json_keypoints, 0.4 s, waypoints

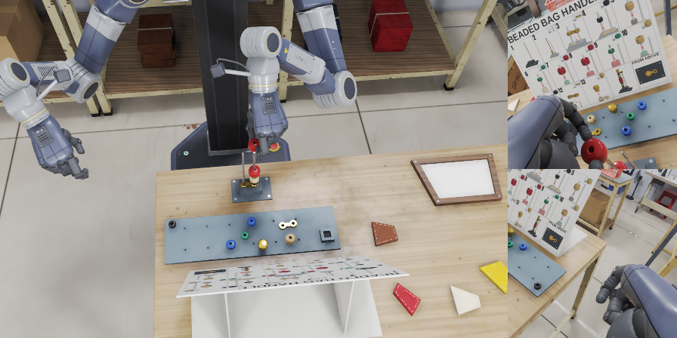R 461 -330 203, -9 33 -94, 96 26 0, 27, tips 16 18 107, 16 76 107, 6 44 74, -10 40 66, -21 39 59. L 442 54 195, 5 -19 -98, -97 -26 0, 13, tips 17 -27 107, 18 -66 108, 6 -44 64, -10 -42 58, -21 -41 52. Base. Camera 1102 -10 1101, -55 5 -83, 9 100 0
{"right": {"points": [471.4, -369.7, 315.1, 437.7, -335.8, 202.5, 483.5, -323.3, 202.5], "thumb": [16.3, 17.5, 106.6], "index": [16.2, 76.3, 107.2], "middle": [6.4, 43.6, 74.5], "ring": [-9.7, 39.9, 66.2], "little": [-21.4, 38.7, 59.2]}, "left": {"points": [435.4, 76.3, 312.5, 425.7, 49.7, 194.7, 457.7, 58.3, 194.8], "thumb": [17.3, -26.8, 106.6], "index": [17.5, -65.6, 107.9], "middle": [6.0, -44.3, 64.4], "ring": [-9.7, -41.6, 57.8], "little": [-21.4, -41.0, 52.3]}, "base": [0.0, 0.0, 0.000]}

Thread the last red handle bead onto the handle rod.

{"right": {"points": [471.6, -370.0, 315.3, 437.7, -336.1, 202.7, 483.8, -323.5, 202.8], "thumb": [16.4, 17.6, 106.6], "index": [15.6, 76.4, 107.1], "middle": [6.5, 43.3, 73.7], "ring": [-9.7, 39.9, 65.6], "little": [-20.7, 38.8, 58.3]}, "left": {"points": [438.2, 75.6, 310.4, 434.6, 51.0, 192.6, 453.9, 56.2, 192.6], "thumb": [16.8, -28.9, 105.2], "index": [18.0, -60.6, 106.0], "middle": [6.0, -43.8, 64.8], "ring": [-9.9, -41.1, 58.4], "little": [-20.6, -40.2, 53.1]}, "base": [0.0, 0.1, 0.000]}
